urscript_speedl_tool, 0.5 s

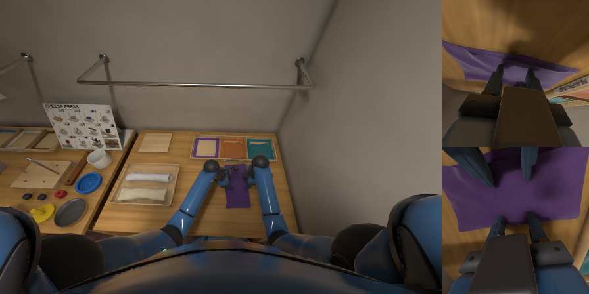R 144 810 341, -17 99 -1, -6 0 100, 50. L 56 807 337, 44 90 3, -6 -1 100, 49. Base. Camera 832, 0 80 59, 100 0 0

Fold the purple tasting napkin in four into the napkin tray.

speedl(in_tool([-0.001, 0.006, 0.017, 0.00, -0.01, 0.00]), a=5) # right
rq_move(146) # right
speedl(in_tool([0.009, 0.008, 0.015, 0.01, 0.00, 0.00]), a=5) # left
rq_move(162) # left
set_base([0.000, 0.000, 0.000])
